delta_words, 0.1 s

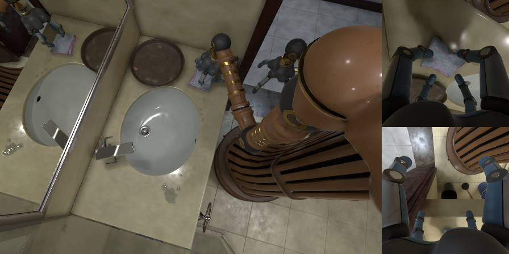R 433 1080 562, 0 100 0, -87 0 -50, 195, tips 0 -110 179, 109 0 179, 0 109 179, -109 0 179. L 99 1082 604, -11 99 5, 80 11 -59, 84, tips 0 52 179, 52 0 179, 0 -51 179, -52 0 179. Camera 1955, 1 96 28, 100 -1 0

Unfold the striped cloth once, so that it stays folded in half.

R right 0i500500500m500500500r500500500 L left 18 up 6 away 5 tipnear 2 cw 12 tipright 3t500500500i500500500m500499501r500500500
